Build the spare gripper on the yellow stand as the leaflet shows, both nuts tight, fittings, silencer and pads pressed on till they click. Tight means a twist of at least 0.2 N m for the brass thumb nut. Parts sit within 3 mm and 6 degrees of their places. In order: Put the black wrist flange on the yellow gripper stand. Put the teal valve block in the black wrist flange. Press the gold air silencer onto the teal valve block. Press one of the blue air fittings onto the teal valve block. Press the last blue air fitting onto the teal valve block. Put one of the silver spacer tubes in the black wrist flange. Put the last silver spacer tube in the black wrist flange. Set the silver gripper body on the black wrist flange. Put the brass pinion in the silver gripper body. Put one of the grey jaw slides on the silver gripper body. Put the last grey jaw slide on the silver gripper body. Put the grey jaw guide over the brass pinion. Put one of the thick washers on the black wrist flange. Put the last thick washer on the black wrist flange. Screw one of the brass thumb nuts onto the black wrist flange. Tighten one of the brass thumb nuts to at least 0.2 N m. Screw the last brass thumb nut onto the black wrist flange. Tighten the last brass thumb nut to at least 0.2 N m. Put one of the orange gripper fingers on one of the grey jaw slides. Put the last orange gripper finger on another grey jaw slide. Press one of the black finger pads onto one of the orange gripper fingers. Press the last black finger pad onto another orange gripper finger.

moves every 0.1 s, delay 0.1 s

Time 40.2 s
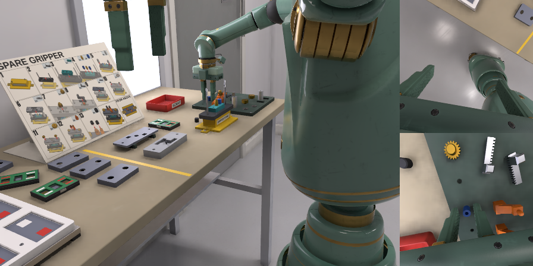C521 R504601604500600500586500449026e567518582 L477524383500600500526500596110e528461333

hold
hold
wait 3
R500493499
R500485497
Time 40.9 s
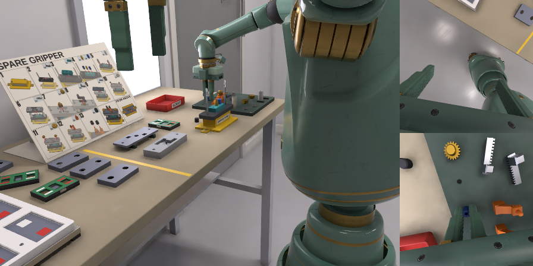C521 R504601604500600500586500449012e567518582 L477524383500600500526500596110e528461333

R502479486
R503475473
R501475462
R498476455
